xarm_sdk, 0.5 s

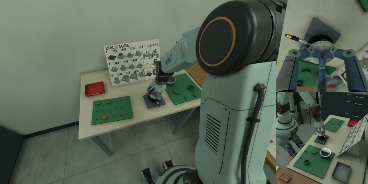R 455 -56 78, 18 0 -98, 98 -1 18, 4, tips 0 -10 132, 9 5 132, -9 5 132. Base. Head -17 50. Camera 47 187 649, 62 -19 -77, -29 -96 0
arm.set_servo_cartesian([454.9, -56.4, 78.2, 169.6, 0.1, 89.2])
arm.set_gripper_position(26)
arm.move_thumb(0.0, -10.0, 131.8)
arm.move_index(8.9, 5.3, 131.8)
arm.move_middle(-8.8, 5.3, 132.0)
base.move(0.0, 0.0, 0.0)
head.move(-17.0, 49.9)

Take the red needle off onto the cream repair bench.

arm.set_servo_cartesian([455.0, -56.5, 80.5, 166.5, 0.0, 89.1])
arm.set_gripper_position(0)
arm.move_thumb(0.0, -2.0, 126.4)
arm.move_index(-2.3, -1.3, 122.7)
arm.move_middle(2.7, -1.5, 122.6)
base.move(-0.1, 0.0, 0.0)
